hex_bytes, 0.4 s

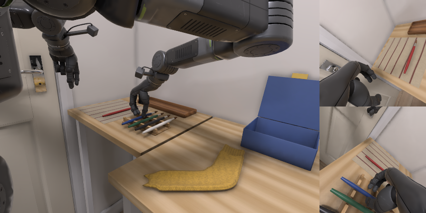R -70 233 652, 0 100 0, -77 0 63, 19, tips 15 29 124, 24 63 125, 6 64 125, -10 40 66, -22 39 59. L -303 119 622, 0 100 0, 27 0 -96, 38, tips 15 -21 124, 24 -73 125, 6 -73 125, -10 -40 66, -21 -39 60. Base. Camera 273, 1 30 95, 100 -3 0

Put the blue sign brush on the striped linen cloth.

8007FF86E800800800CD98008008008008008008008008008008008008008008008008008008008008009B1800800800800800800800800800800800800800800800800800800
